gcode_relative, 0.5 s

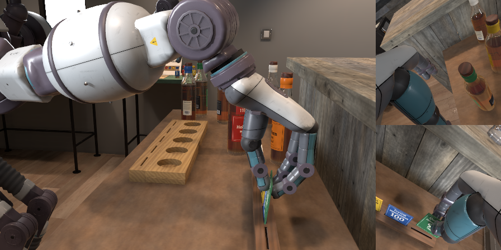R 890 -758 120, -5 1 -100, 99 -15 -5, 0, tips 22 47 153, 30 65 154, 6 64 155. L 781 287 237, 0 0 -100, -100 0 0, 119, tips 21 14 152, 30 -130 154, 6 -130 154. Camera 765 -1247 335, -1 97 -25, 100 1 0

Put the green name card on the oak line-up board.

T1 G91 G1 X-33.6 Y26.0 Z16.3 A-0.1 B-0.1 C0.2 S0.0
